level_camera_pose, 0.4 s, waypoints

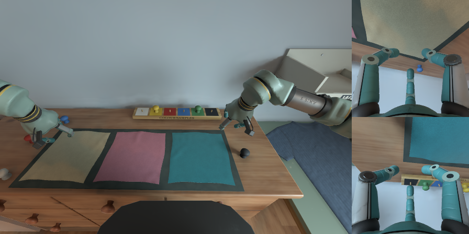R 230 411 428, -4 93 36, -92 -18 36, 54, tips 0 -35 146, 30 17 147, -30 17 146. L -463 411 366, -13 93 33, -59 19 -78, 53, tips 0 35 147, 30 -17 147, -30 -17 146. Base. Head 0 41. Camera 1401, 0 66 75, 100 0 0
R557603357496593536408482536054t500500500i500500500m500500500 L384603342487593533441519422053t500500500i500500500m500500500 B500500500 E500500

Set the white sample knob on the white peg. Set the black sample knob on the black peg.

R565605346496594534408483536054t500501500m501500500 L362605327482594530452518414054
